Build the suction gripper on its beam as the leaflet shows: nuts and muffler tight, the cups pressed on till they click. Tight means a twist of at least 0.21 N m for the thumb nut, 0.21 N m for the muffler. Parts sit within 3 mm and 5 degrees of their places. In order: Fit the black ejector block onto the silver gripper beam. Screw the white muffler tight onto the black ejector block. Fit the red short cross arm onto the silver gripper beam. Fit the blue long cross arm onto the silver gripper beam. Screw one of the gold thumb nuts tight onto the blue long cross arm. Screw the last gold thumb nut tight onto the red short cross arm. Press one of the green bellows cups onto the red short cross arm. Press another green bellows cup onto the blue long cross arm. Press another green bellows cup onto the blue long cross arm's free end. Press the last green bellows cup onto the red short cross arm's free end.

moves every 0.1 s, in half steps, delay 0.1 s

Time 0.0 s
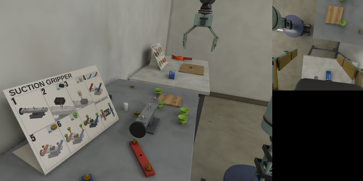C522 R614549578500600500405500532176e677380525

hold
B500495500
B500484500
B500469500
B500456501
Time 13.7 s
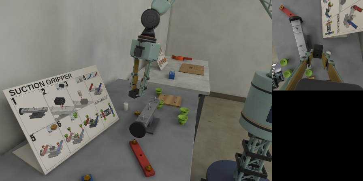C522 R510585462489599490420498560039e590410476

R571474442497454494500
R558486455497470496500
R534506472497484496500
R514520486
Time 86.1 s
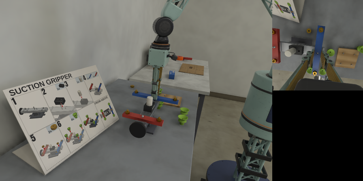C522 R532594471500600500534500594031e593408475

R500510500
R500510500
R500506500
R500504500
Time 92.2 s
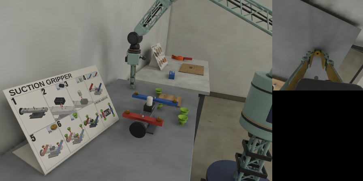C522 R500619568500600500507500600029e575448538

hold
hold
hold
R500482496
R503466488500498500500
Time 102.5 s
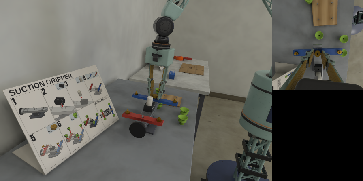C522 R532593471500600500590500457038e593408475

R500500500500416500500
R500500500500416500500
R500500500500418500500
R500500500500418500500
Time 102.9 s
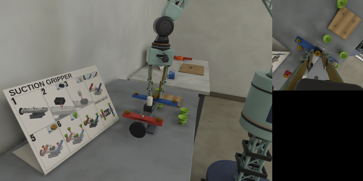C522 R532593471500600500598500519038e593408475

R498500500500418500500
R500500500500416500500
R500500500500416500500
R500500500500418500500
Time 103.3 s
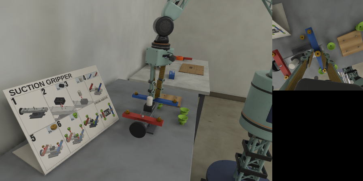C522 R532593471500600500569500573038e593408475

R500500502500418500500
R500500502500416500500
R500500500500416500500
R500500500500418500500
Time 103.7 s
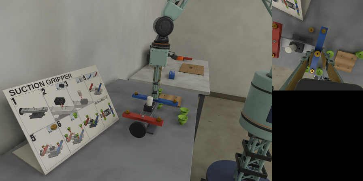C522 R532593471500600500513500599038e593408475

R500500500500418500500
R500500500500418500500
R500500500500416500500
R500500500500416500500
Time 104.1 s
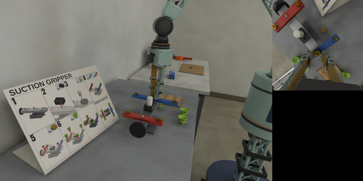C522 R532593471500600500453500588038e593408475

R500500500500418500500
R500500500500418500500
R500500500500418502500
R500500500500416502500
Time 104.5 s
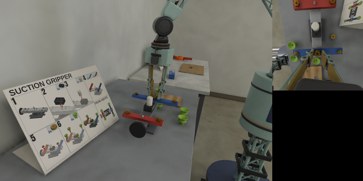C522 R532593471500600500410500544038e593408475

R502500500500416500500
R500500500500418500500
R500500500500418500500
R500500500500418500500
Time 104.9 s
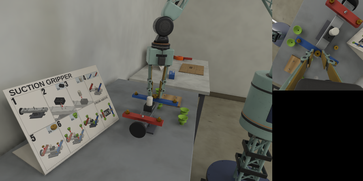C522 R532593471500600500402500482038e593408475

R500500500500416500500
R500500500500416500500
R500500500500418500500
R500500500500418500500
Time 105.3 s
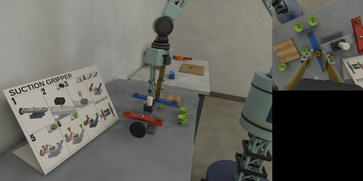C522 R532593471500600500431500428038e593408475

R500500500500416500500
R500500500500448500480
R500500500500514500500
R500500500500566500500
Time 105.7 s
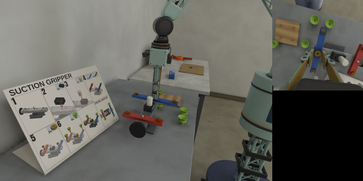C522 R532593471500600500478500402036e593408475

R500500500500584500500
R500500500500586500500
R500500500500584500500
R500500500500584500500
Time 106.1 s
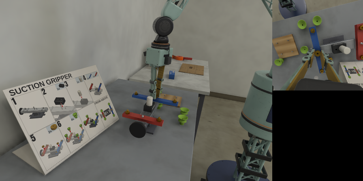C522 R532593471500600500430500428028e593408475

R500500500500584500500
R500500500500584500500
R500500500500582500500
R500500500500582500500
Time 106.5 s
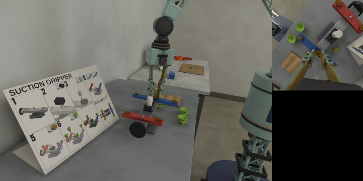C522 R532593471500600500401500484028e593408475

R498500500500582500500
R498500500500584500500
R498500500500584500500
R498500500500584500500
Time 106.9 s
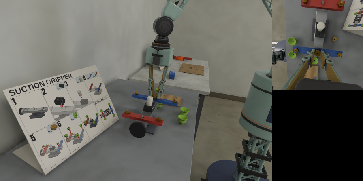C522 R532593471500600500410500544028e593408475

R498500500500582500500
R498500500500582500500
R498500500500584500500
R498502500500584500500
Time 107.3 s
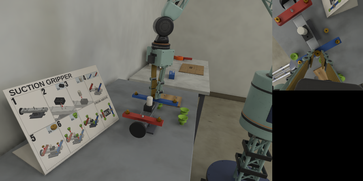C522 R532593471500600500453500588028e593408475

R498502500500582500500
R498502500500582500500
R498502500500584500500
R498502500500584500500
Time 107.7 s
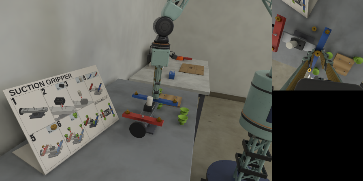C522 R532593471500600500514500599028e593408475

R498502502500582500500
R498502502500582500500
R498502502502584500500
R498502500502584500500
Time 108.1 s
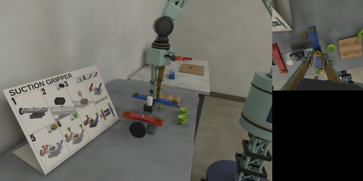C522 R532593471500600499569500572028e593408475

R498502502500582500500
R498502502498582500500
R498502502500584500500
R498502502502584500500
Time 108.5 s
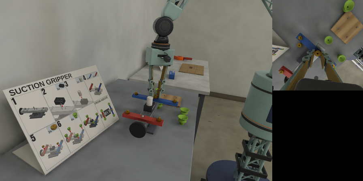C522 R532593471500600499598500518028e593408475

R500502502502584500500
R500502502500582500500
R500502500500582500500
R500502502500584500500
